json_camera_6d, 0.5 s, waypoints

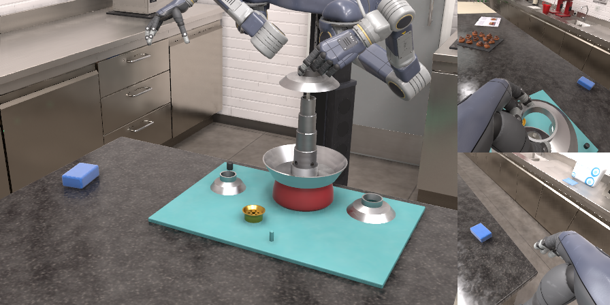R -191 -354 1969, 3 100 -3, -100 2 -6, 96, tips 15 -12 123, 21 106 124, 4 106 125, -13 107 122, -28 104 102. L 203 -205 1533, -48 50 72, 71 -27 65, 35, tips 15 -12 124, 15 -80 125, 6 -45 63, -10 -43 56, -22 -42 51. Base. Camera 776, 0 -92 -39
{"right": {"position": [-0.191, -0.354, 1.969], "rotation": [0.061, -0.031, -0.998, -0.998, 0.024, -0.062], "gripper": 0.096, "thumb": [0.015, -0.012, 0.123], "index": [0.021, 0.106, 0.124], "middle": [0.004, 0.106, 0.125], "ring": [-0.013, 0.107, 0.122], "little": [-0.028, 0.104, 0.102]}, "left": {"position": [0.203, -0.205, 1.533], "rotation": [-0.519, -0.824, 0.228, 0.710, -0.266, 0.652], "gripper": 0.035, "thumb": [0.015, -0.012, 0.124], "index": [0.015, -0.080, 0.125], "middle": [0.006, -0.045, 0.063], "ring": [-0.010, -0.043, 0.056], "little": [-0.022, -0.042, 0.051]}, "base": [0.000, 0.000, 0.000]}

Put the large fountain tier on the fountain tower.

{"right": {"position": [-0.191, -0.354, 1.969], "rotation": [0.061, -0.031, -0.998, -0.998, 0.024, -0.062], "gripper": 0.096, "thumb": [0.015, -0.012, 0.123], "index": [0.021, 0.106, 0.124], "middle": [0.004, 0.106, 0.125], "ring": [-0.013, 0.107, 0.122], "little": [-0.028, 0.104, 0.102]}, "left": {"position": [0.203, -0.074, 1.587], "rotation": [-0.515, -0.828, 0.224, 0.713, -0.269, 0.647], "gripper": 0.021, "thumb": [0.016, -0.032, 0.121], "index": [0.017, -0.061, 0.122], "middle": [0.006, -0.045, 0.063], "ring": [-0.011, -0.043, 0.056], "little": [-0.021, -0.041, 0.051]}, "base": [0.000, 0.000, 0.000]}
